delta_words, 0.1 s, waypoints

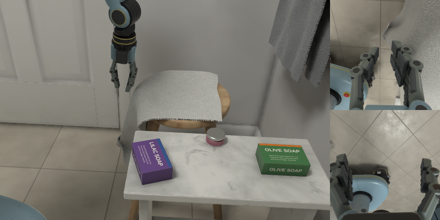R -260 314 -217, 0 100 0, -73 0 -68, 104. L -111 486 855, -7 99 8, 100 7 -4, 22. Camera 955, 2 56 83, 100 -4 0

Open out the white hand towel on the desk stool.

R right 0 tipaway 0 L right 26 up 24 tipaway 5 cw 1 tipright 2
